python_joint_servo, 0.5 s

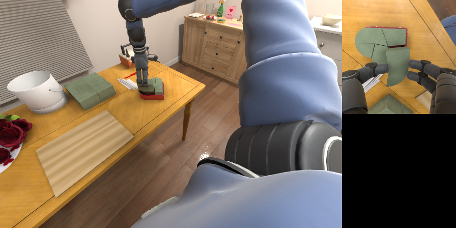R joints 126 44 -129 109 -71 20 5, 732 -329 880, -1 0 -100, -81 59 1, 42, tips 0 -35 159, 15 30 161, -15 29 161. Torso joints 530. Camera 118 -54 1343, 53 -40 -75, -60 -80 0
arm.servo_j([2.193, 0.773, -2.257, 1.894, -1.233, 0.343, 0.088])
arm.gripper.move(0.042)
arm.move_thumb(0.000, -0.035, 0.159)
arm.move_index(0.015, 0.030, 0.161)
arm.move_middle(-0.015, 0.029, 0.161)
torso.move(0.530)

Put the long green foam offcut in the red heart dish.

arm.servo_j([2.185, 0.781, -2.258, 1.889, -1.227, 0.342, 0.082])
arm.gripper.move(0.027)
arm.move_thumb(0.000, -0.032, 0.158)
arm.move_index(0.015, 0.026, 0.159)
arm.move_middle(-0.015, 0.027, 0.160)
